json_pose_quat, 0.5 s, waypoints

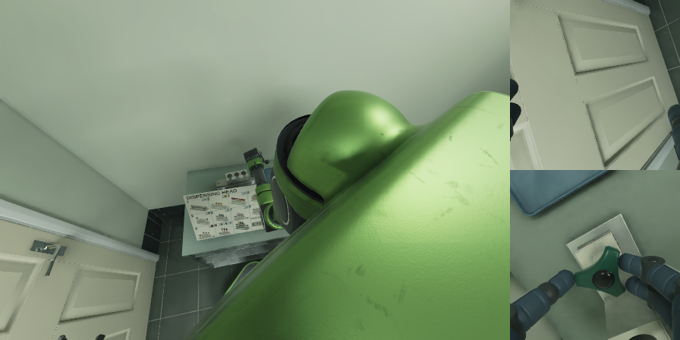R 458 -551 119, 0 0 -100, -47 88 0, 41, tips 0 -27 145, 12 28 146, -12 35 146. L 427 422 208, 68 18 -71, -68 -18 -71, 126, tips 0 75 145, 12 -74 147, -12 -74 147. Base. Head -52 55. Camera 77 -58 1014, 35 -45 -82, -79 -61 0
{"right": {"position": [0.458, -0.551, 0.119], "rotation": [0.003, 0.242, -0.970, 0.001], "gripper": 0.041, "thumb": [0.000, -0.027, 0.145], "index": [0.012, 0.028, 0.146], "middle": [-0.012, 0.035, 0.146]}, "left": {"position": [0.427, 0.422, 0.208], "rotation": [0.304, -0.733, 0.562, -0.233], "gripper": 0.126, "thumb": [0.000, 0.075, 0.145], "index": [0.012, -0.074, 0.147], "middle": [-0.012, -0.074, 0.147]}, "base": [0.000, 0.000, 0.000], "head": [-0.909, 0.959]}

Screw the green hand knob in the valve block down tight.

{"right": {"position": [0.458, -0.550, 0.119], "rotation": [0.002, 0.217, -0.976, 0.004], "gripper": 0.022, "thumb": [0.000, -0.001, 0.136], "index": [0.012, 0.008, 0.141], "middle": [-0.012, 0.014, 0.142]}, "head": [-0.907, 0.959]}
